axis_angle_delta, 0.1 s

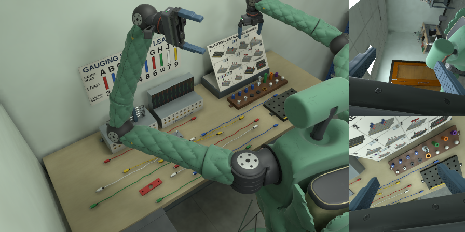R 902 -177 403, 0 0 -100, 0 -100 0, 110. L 293 354 854, -79 -62 -1, 11 -12 -99, 110. Base. Camera -453 634 1332, 68 -17 -72, -29 -96 -5

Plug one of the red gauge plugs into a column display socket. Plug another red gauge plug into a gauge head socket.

right position: 0.0 0.0 0.0; rotation: 0.91 -0.41 -0.06 0.1
left position: 0.2 1.4 0.8; rotation: -0.50 0.08 0.86 9.8
base: 0.0 0.0 0.0
